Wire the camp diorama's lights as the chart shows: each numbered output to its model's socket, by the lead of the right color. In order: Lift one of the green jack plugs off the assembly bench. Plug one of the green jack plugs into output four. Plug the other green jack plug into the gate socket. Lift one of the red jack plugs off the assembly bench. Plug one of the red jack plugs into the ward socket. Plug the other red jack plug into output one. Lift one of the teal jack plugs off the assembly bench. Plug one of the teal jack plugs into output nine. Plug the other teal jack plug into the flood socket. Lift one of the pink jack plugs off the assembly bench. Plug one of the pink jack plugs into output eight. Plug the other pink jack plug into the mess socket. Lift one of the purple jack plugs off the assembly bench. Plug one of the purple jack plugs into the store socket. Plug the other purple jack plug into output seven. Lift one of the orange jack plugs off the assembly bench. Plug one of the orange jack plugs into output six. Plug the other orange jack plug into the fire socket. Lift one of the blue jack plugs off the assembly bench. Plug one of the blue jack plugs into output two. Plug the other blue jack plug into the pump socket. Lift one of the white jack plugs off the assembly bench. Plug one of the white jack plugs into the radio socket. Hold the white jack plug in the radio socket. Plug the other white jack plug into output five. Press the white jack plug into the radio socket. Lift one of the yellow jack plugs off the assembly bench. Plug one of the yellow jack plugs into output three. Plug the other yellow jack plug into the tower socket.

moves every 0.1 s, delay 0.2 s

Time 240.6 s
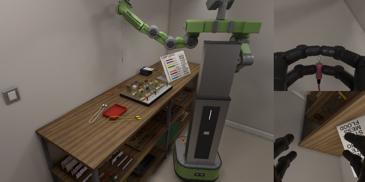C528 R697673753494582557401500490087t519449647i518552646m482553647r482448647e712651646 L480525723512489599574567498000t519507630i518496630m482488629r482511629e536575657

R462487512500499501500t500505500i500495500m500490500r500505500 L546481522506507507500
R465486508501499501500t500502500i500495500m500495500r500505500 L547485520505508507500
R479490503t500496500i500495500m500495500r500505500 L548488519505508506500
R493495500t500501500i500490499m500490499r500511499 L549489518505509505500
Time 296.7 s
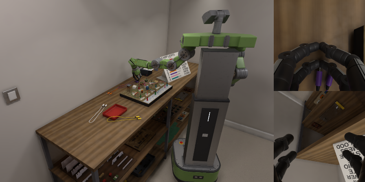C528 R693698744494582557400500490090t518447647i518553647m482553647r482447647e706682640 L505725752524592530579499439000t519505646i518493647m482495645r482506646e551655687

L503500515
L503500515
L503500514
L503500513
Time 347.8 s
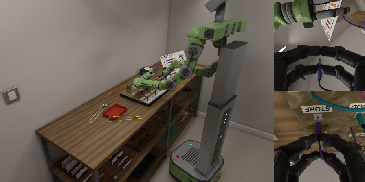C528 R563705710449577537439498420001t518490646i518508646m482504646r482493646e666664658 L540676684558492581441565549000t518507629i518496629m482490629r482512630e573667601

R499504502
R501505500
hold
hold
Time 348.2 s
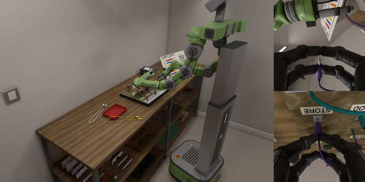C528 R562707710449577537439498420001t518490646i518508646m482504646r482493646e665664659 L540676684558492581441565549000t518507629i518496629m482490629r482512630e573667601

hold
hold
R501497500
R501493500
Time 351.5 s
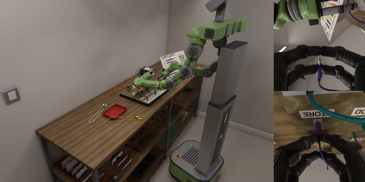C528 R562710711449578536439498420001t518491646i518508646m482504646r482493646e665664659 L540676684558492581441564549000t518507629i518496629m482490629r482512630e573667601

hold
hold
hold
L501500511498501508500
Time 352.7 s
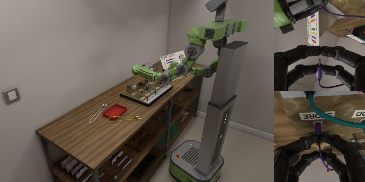C528 R562711711449578536439498420001t518490646i518508646m482504646r482493646e665665659 L538677703559528575422544545000t518507629i518496629m482490629r482512630e565659613

L501500506499499505500
hold
hold
hold
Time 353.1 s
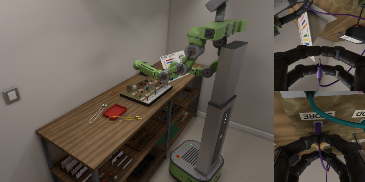C528 R562711711449578536440498420001t518490646i518508646m482504646r482493646e665665659 L537678711553542574415531543000t518507629i518496629m482490629r482512630e564656617

hold
L500500500
hold
hold
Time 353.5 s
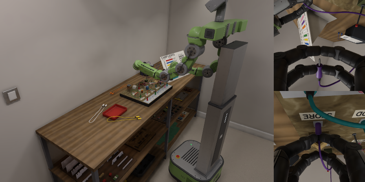C528 R562711711449578536439498420001t518490646i518508646m482504646r482493646e665665659 L537677711553542574415531543000t518507629i518496629m482490629r482512630e564657617

L501500500
hold
Ri500488495m500488494r500511495
R502502499t501498499i500499498m500500498r500500498
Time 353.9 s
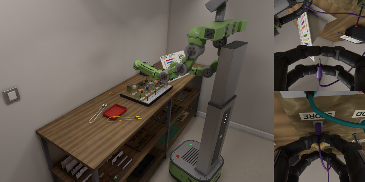C528 R562711711449578536439498420001t518490646i518508646m482504646r482493646e665665659 L537678711553542574415531543000t518507629i518496629m482490629r482512630e564657617

R502500499t501480502i500519502m500522502r500480502
R503498499t500473501i500533501m500531501r500468501
R504495497t500471501i500535501m500536501r500467501
R507492495i500522499
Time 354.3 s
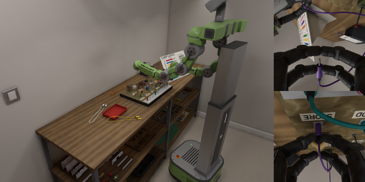C528 R562711711450578536440498420019t519480647i518515646m482513647r482485646e665665659 L537678711553542574415531543000t518507629i518496629m482490629r482512630e564657617

R511492492m500513499
R513490490
R514488489
R514485490
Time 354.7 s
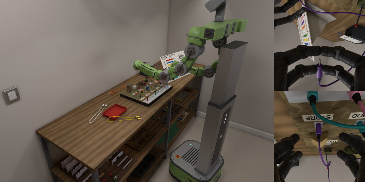C528 R565708708449578536440498420069t518457647i518543647m482542647r482458647e668664657 L537678711553542574415531543000t518507629i518496629m482490629r482512630e564657617

R513479491
R511470493
R509461496
R505455504497500501500
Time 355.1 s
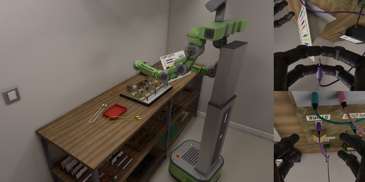C528 R571700704449578536440498420070t518457647i518543646m482543646r482457647e674663655 L537678711553542574415531543000t518507629i518496629m482490629r482512630e564657617

R502452512493500503500
R498450518490500504500
R494450521489500504500
R490450519490500503500
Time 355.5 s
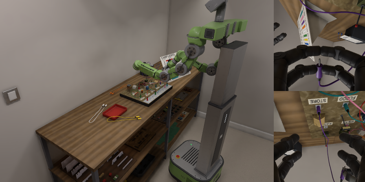C528 R572681707447579531440490421070t518457647i518543646m482543646r482457647e672659656 L537678711553542574415531543000t518507629i518496629m482490629r482512630e564657617

R486450515491501501500
R477454511490503497500
R467461508488504494500
R459478502484504491500
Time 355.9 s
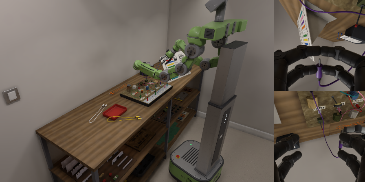C528 R567660714445581520439477424070t518457647i518543646m482543646r482457647e660649665 L537678711553542574415531543000t518507629i518496629m482490629r482512630e564657617

R455496497481504488500
R458517491481503487500
R465528488483503489500
R481522490489502494500
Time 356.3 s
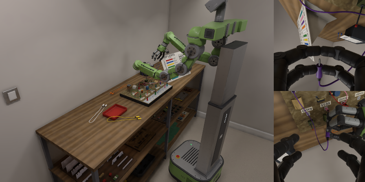C528 R549653714459591501431470434070t518457647i518543646m482543646r482457647e638631677 L537678711553542574415531543000t518507629i518496629m482490629r482512630e565657617

R496508495496501499500 L503498499500500500500
R503502498
hold
hold
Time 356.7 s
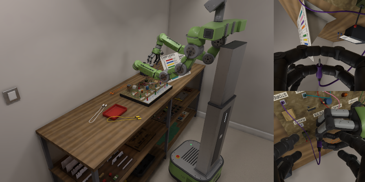C528 R541661711467594489427468440070t518457647i518543646m482543646r482457647e627624681 L536678711553542574415531543000t518507629i518496629m482490629r482512630e565657617

L500500500
R499501501t500503500i500497500m500497500r500503500
R497501503501500500500t500508500i500491500m500491500r500508500
R495502505502500501500t500512500i500488500m500488500r500512500
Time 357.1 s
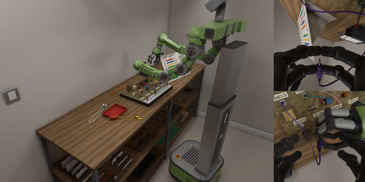C528 R542661711466594490427467440070t518457647i518543646m482543646r482457647e628624681 L537678711553542574415531543000t518507629i518496629m482490629r482512630e565657617

R493504507t500512500i500488500m500488500r500512500
R491505509t500512500i500488500m500488500r500512500 L502499499
R491505510t500511500i500488500m500488500r500512500
R491505510t500504499i500496499m500496499r500505499
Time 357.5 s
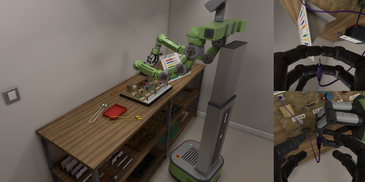C528 R538663714466594491427468440046t518470647i518532646m482531647r482469647e626624682 L537678711553542574415531543000t518507629i518496629m482490629r482512630e565657617

R492505509t500507498i500491498m500490498r500510498
R493504507t500502500i500497500m500497500r500503500
R497502504t500503500i500497500m500497500r500503500
Rt500499501i500501501m500501501r500499501
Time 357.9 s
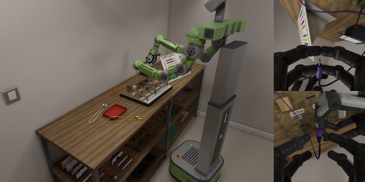C528 R534665718466594491427468440027t518479646i518522645m482521645r482479646e621622686 L536678711553542574415531543000t518507629i518496629m482490629r482512630e565657617

R502499499i500500501
hold
hold
hold
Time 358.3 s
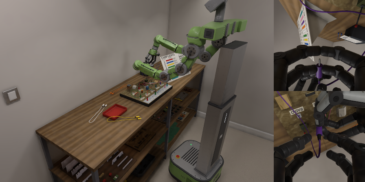C528 R533665719466594491427468440026t518479646i518521646m482521646r482479646e620622686 L537678711553542574415531543000t518507629i518496629m482490629r482512630e565657617

Rt500505500i500495500m500496500r500505500
hold
Rt500505500i500495500m500496500
Rt500505500i500494500m500496500r500505500
Rt500505500i500495500m500496500r500505500
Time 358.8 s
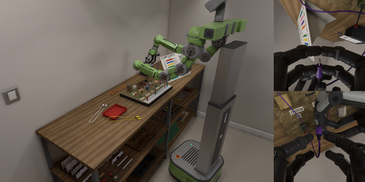C528 R533666719466594491427468440018t518483647i518517647m482518646r482483646e620622686 L536678711553542574415531543000t518507629i518496629m482490629r482512630e565657617

Rt500505500i500494500m500496500
Rt500505500i500494500m500496500r500505500
Rt500505500i500494500m500496500r500505500
Rt500501500i500499500m500496500r500505500
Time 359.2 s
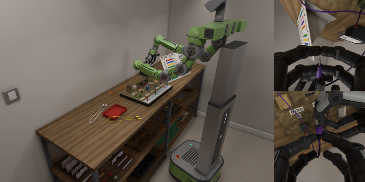C528 R533666719466594491427468440006t518489647i518511647m482514646r482488646e620622686 L537678711553542574415531543000t518507629i518496629m482490629r482512630e565657617

Rt500499499m500495500r500505500
Rm500495500r500505500
Ri500499499m500495500r500505500
Rm500495500r500506500
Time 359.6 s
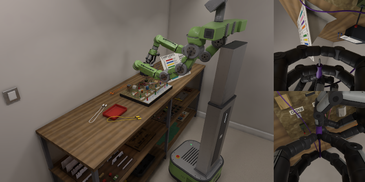C528 R533665719466594491427468440005t518489647i518510647m482509647r482493647e620622686 L537678711553542574415531543000t518507629i518496629m482490629r482512630e565657617

Rm500494499r500506499
Rm500493499
Ri500498499m500496498
Rt500504499i500493497m500491496r500511495
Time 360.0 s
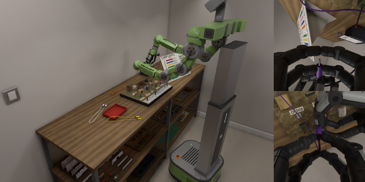C528 R533666719466594491427468440005t518489646i518510647m482508648r482494649e620622686 L537678711553542574415531543000t518507629i518496629m482490629r482512630e565657617

Rt500507497i500488495m500486493r500516492
Rt500509497i500486494m500483492r500518491 Lt500497498i500507496m500507496r500493496
L501499499t500508503i500492504m500494503r500505503
Lt500523508i500473509m500479508r500520508
Rt500508496i500487494 Lt500528508i500469509m500474508r500525508
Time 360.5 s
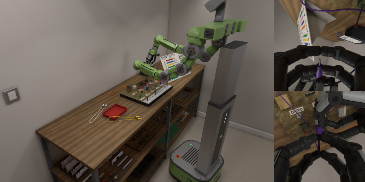C528 R533666719466594491427468440001t518490646i518508646m482507647r482496648e620622686 L537678711553542574415531543000t518508630i518496629m482489629r482512630e565657617

Li500473505m500477506r500523506
Rm500483492 Li500485501r500512502
L501498499i500493500m500495501r500505501
hold
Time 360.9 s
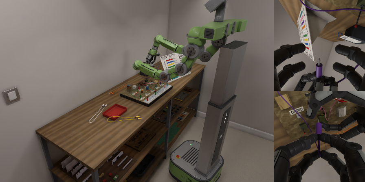C528 R533666719466594491427468440001t518490646i518508646m482507647r482496648e620622686 L536678711553542574415531543053t518535638i518466638m482465638r482535638e565657617

L499498497
L497496493
L495494490t500502500
L494494489t500502501
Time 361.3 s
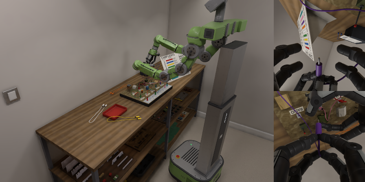C528 R533666719466594491427468440001t518490646i518508646m482507647r482496648e620622686 L536677710553542574415531543058t518536638i518462638m482462638r482538639e564657617

L492491485
L487487479
R509509500504500503500e508521496 L484488473498498500500e493495497
R522526500510499507500e528547485 L486493470496493501500
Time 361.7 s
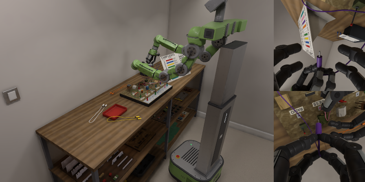C528 R533666719466594491427468440001t518490646i518508646m482507647r482496648e620622686 L532674704552542574415531543060t518538639i518462638m482462639r482538639e563656615

R535533491515499507500e542558472 L491497471493488502500e504505490
R542523477516502505500 L498499475489485503500e518509484
R541511464515504502500 L502498479487483504500e521509487
R536509455513505498500 L503499482485482505500
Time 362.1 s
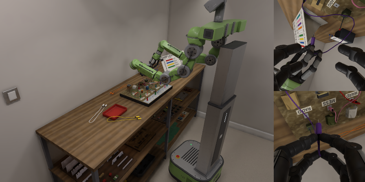C528 R542675717458591505430472435001t518490646i518508646m482507647r482496648e631638680 L525672692542549576410532529060t518538639i518462638m482462639r482538639e564658608

R529510452512505497500 L502499484485482506500
R523516452512504497500 L502500483485483506500
R521523454512500497500 L503499482486482507500
R521529458513497497500 L505499480488481508500
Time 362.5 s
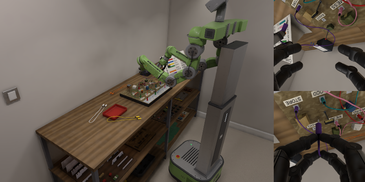C528 R557680698460588526425485435001t518490646i518508646m482507647r482496647e649650663 L526672684517567572404528497060t518538639i518462638m482462639r482538639e574662604

R518536467511496498500 L508500476489481508500
R512543479506497499500t500505498i500491496m500487494r500513494 L511501472490481508500
R506540490502498500500t500503499i500495498m500491496r500510496 L514502467491480509500
R502529496i500494498m500490496 L516503461493480509500
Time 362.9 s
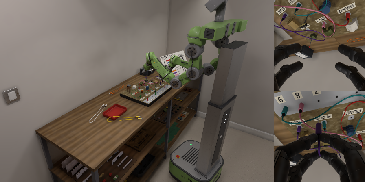C528 R564694683462584539427499431001t518490646i518508646m482507647r482496647e662657655 L527673674490580560407514466060t518538639i518462638m482462639r482538639e585664600

R501517499t500505498i500492497m500488495r500512495 L513502467495485507500
R501507500500500500500t500504499i500494498m500490496r500510496 L507501482497493503500
R501501500
hold
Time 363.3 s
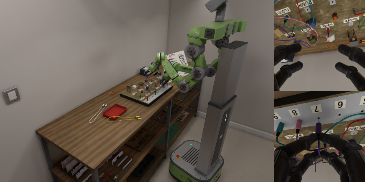C528 R565705681462583540428500431002t518490646i518508646m482508648r482496648e666661654 L532673660467582547418500443060t518538639i518462638m482462639r482538639e599668591

hold
hold
hold
L503500500
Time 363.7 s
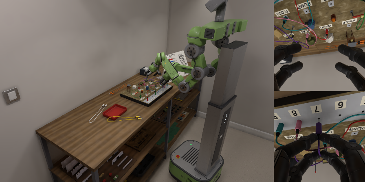C528 R565705681462583540428500431002t518490647i518508646m482508648r482496648e666661654 L532674660468582547418500443060t518538639i518462638m482462639r482538639e600668590

hold
hold
hold
R499500499502497499500
R499501499503495499500 L501499499
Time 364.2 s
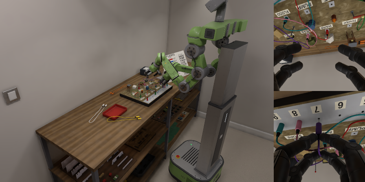C528 R565705681462583540428500431002t518490647i518508646m482508648r482496648e666661654 L532674660468582547418500443060t518538639i518462638m482462639r482538639e600668590

R500502499502496499500
R501503499
R499504501
R498505502
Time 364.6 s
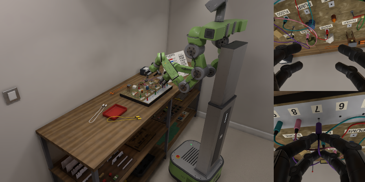C528 R564706681461583540431503427002t518490647i518508646m482508648r482496648e666661654 L532674660468582547418500443060t518538639i518462638m482462639r482538639e600668590

R499505501
R501505500
hold
Rt500505498i500492497m500488495r500511495
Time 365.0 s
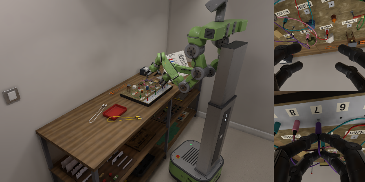C528 R563708682461583540432503427002t518490647i518508646m482508648r482496648e665662654 L532674660468582547418500443060t518538639i518462638m482462639r482538639e600668590

Rt500506497i500491496m500487494r500513494
Rt500507497i500490496m500485494r500514494
R501502499t500508497i500488495m500483493r500516493
R502503499t500509496i500487494m500482492r500517491
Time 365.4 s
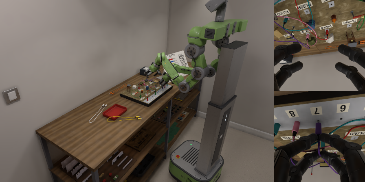C528 R564708682461583540432503427001t518490646i518508646m482508648r482496648e665662654 L532674659468582547418500443060t518538639i518462638m482462639r482538639e600668590

R502505499
R502507499r500517491
R502508499
R502510500
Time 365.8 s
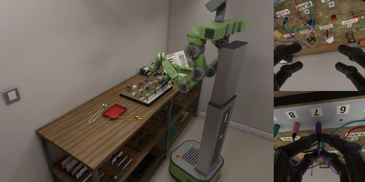C528 R564709681461583540432503427001t518490646i518507646m482508648r482496648e665662654 L532674660468582547418500443060t518538639i518462638m482462639r482538639e600668590

R502511500t501507497i500490496m500485493r500514493
Rt501505498i500493497m500487494r500512494
R501508501
hold
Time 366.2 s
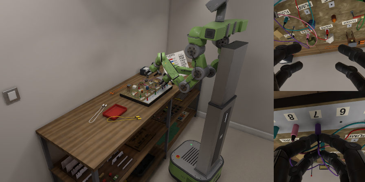C528 R564710681461583540432502427001t518490646i518507645m482508648r482496648e665662654 L532674659468582547418500443060t518538639i518462638m482462639r482538639e600668590

hold
R501504500i500494498m500488495r500512495
R502502500t500494501i500506501m500501499r500498499
R502500499t500476503i500529504m500526502r500471502
R503498498t500462501i500541502m500543499r500458500
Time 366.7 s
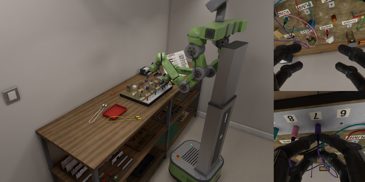C528 R564711681461583540432503427001t518489646i518507645m482508648r482496648e665662654 L532674659468582547418500443060t518538639i518462638m482462639r482538639e600668590

R505494496i500540500m500541499r500452498
R509492493t500479498r500460494
R512490490t500488498r500471493
R513489488t500494499r500481494
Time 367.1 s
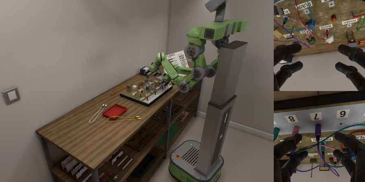C528 R565710680461583540432503427067t518458648i518541648m482541649r482462649e666662654 L532674660468582547418500443060t518538639i518462638m482462639r482538639e600668590

R513489488r500490496
R512487488r500497499
R510476490r500506502
R508464493r500513504
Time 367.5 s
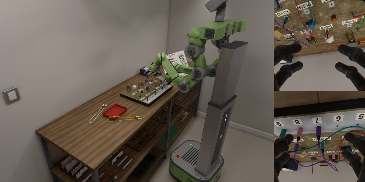C528 R570706676461583540432503427090t518447646i518553647m482552647r482433642e671661654 L532674659468582547418500443060t518538639i518462638m482462639r482538639e600668590

R508461504499500499500r500513504
R509465517498500498500
R510477533496499497500r500505502
R511489544495498496500
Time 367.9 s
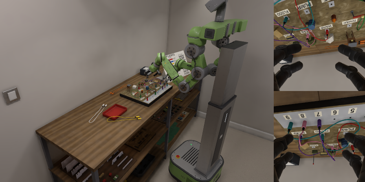C528 R573693674461583539432502427090t518447646i518553647m482552647r482442645e673658654 L532674660468582547418500443060t518538639i518462638m482462639r482538639e600668590

R513492550496497497500
R514488550498496499500
R516481544501494501500
R518476540504493502500
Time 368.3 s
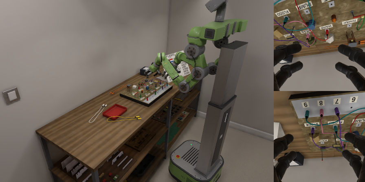C528 R578686691464587532434501425090t518446646i518553647m482552647r482447647e672656655 L532674660468582547418500443060t518538639i518462638m482462639r482538639e600668590

R522477537505495505500
R524481534505498507500e511505497
R516488521503500505500e506506497 Le498501501
R506496507
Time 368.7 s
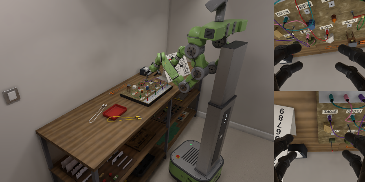C528 R585677709457585531442501419090t518446646i518553647m482552647r482447647e673655656 L532674660468582547418500443060t518538639i518462638m482462639r482538639e600668590

Rt500501500
hold
hold
hold
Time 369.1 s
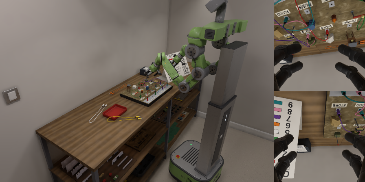C528 R589674715453582533442500419090t518447646i518553647m482552647r482447647e675656655 L532674660468582547418500443060t518538639i518462638m482462639r482538639e600668590

B500501498
B499503490
B498505480
B497508469
